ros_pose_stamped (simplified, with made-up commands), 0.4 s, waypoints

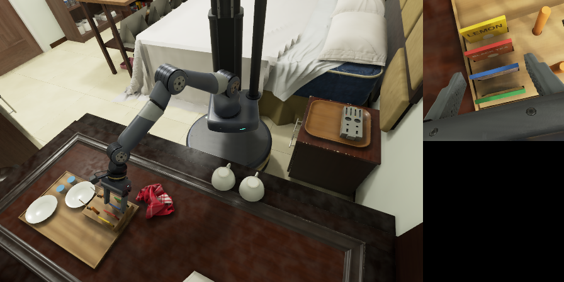R 659 -425 195, 53 -21 -82, -37 -93 0, 76. Base. Camera 1010 52 996, -65 -11 -75, -8 99 -8
pose: {position: {x: 0.6591, y: -0.4253, z: 0.1950}, orientation: {x: 0.937, y: -0.179, z: 0.294, w: 0.055}}
gripper: {position: 0.0760}
base: {forward: 0.0000, left: 0.0000, turn_left: 0.000}

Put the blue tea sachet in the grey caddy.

pose: {position: {x: 0.6596, y: -0.4257, z: 0.1825}, orientation: {x: 0.938, y: -0.174, z: 0.295, w: 0.053}}
gripper: {position: 0.0560}
base: {forward: -0.0001, left: -0.0001, turn_left: 0.000}
